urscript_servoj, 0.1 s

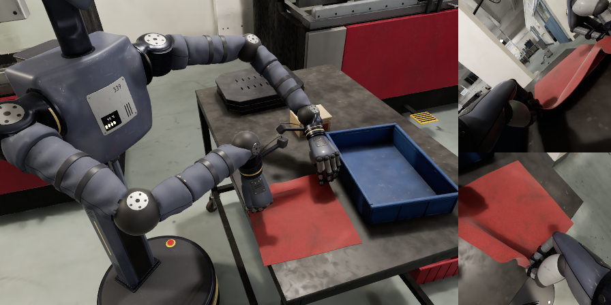R joints 68 -1 -87 78 -120 89 -66, 465 133 895, -37 33 -87, 73 -47 -49, 0, tips 18 32 123, 19 47 124, 4 45 125, -12 47 122, -27 49 109. L joints 71 62 -105 78 2 26 67, 597 307 890, 33 -30 -90, -57 70 -44, 0, tips 16 -39 125, 23 -52 126, 3 -47 126, -13 -47 121, -27 -49 110. Torso joints 747. Camera 810 -461 1616, -46 64 -61, 84 54 -8
servoj([1.1896, -0.0259, -1.5106, 1.3649, -2.1023, 1.5477, -1.1450]) # right
rq_move(255) # right
set_thumb([0.018, 0.032, 0.123]) # right
set_index([0.019, 0.047, 0.124]) # right
set_middle([0.004, 0.045, 0.125]) # right
set_ring([-0.012, 0.047, 0.122]) # right
set_little([-0.027, 0.049, 0.109]) # right
servoj([1.2476, 1.0841, -1.8351, 1.3602, 0.0323, 0.4571, 1.1658]) # left
rq_move(255) # left
set_thumb([0.016, -0.039, 0.125]) # left
set_index([0.023, -0.052, 0.126]) # left
set_middle([0.003, -0.047, 0.126]) # left
set_ring([-0.013, -0.047, 0.121]) # left
set_little([-0.027, -0.049, 0.110]) # left
set_torso([0.747])

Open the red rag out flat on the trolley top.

servoj([1.1860, -0.0282, -1.5116, 1.3636, -2.1014, 1.5455, -1.1444]) # right
set_thumb([0.016, 0.045, 0.119]) # right
set_index([0.019, 0.037, 0.121]) # right
set_middle([0.004, 0.041, 0.123]) # right
set_little([-0.027, 0.050, 0.109]) # right
servoj([1.2412, 1.0883, -1.8314, 1.3580, 0.0341, 0.4617, 1.1586]) # left
set_thumb([0.017, -0.062, 0.116]) # left
set_index([0.020, -0.038, 0.121]) # left
set_middle([0.004, -0.041, 0.122]) # left
